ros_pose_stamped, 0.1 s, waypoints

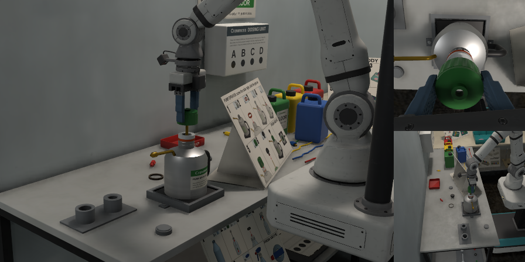R 453 137 998, 0 0 -100, 12 -99 0, 55. Base. Camera -383 1139 1309, 60 -75 -26, -78 -63 2
pose: {position: {x: 0.4532, y: 0.1375, z: 0.9978}, orientation: {x: 0.998, y: 0.060, z: -0.001, w: 0.000}}
gripper: {position: 0.0548}
base: {forward: 0.0000, left: 0.0000, turn_left: 0.000}

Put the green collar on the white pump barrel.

pose: {position: {x: 0.4553, y: 0.1368, z: 0.9889}, orientation: {x: 0.998, y: 0.056, z: 0.003, w: -0.002}}
gripper: {position: 0.0450}
base: {forward: 0.0000, left: 0.0001, turn_left: -0.001}
